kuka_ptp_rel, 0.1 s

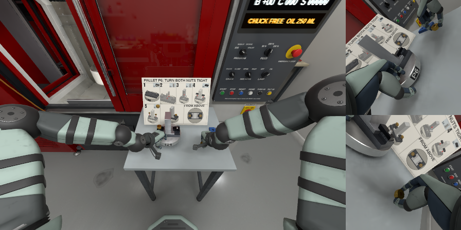R joints 137 16 26 126 31 22 2, 477 -162 941, 0 -1 -100, 100 -1 0, 9, tips 13 24 104, 13 55 105, 5 37 54, -9 35 48. L joints 120 32 47 125 24 29 -38, 475 55 950, 11 -16 -98, -87 46 -17, 27, tips 13 -13 104, 13 -69 105, 5 -37 62, -8 -34 55. Torso joints 742. Base. Head 0 43. Camera 133 1 1480, 73 0 -69, 0 -100 0

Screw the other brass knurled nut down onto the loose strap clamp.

R: PTP_REL {A1 2.51, A2 -0.25, A3 0.92, A4 -0.38, A5 0.67, A6 -3.12, A7 0.42}
R: GRIP(0.0)
L: GRIP(27.3)
L: SET_index({index_x -0.3, index_y 1.4, index_z 0.4})
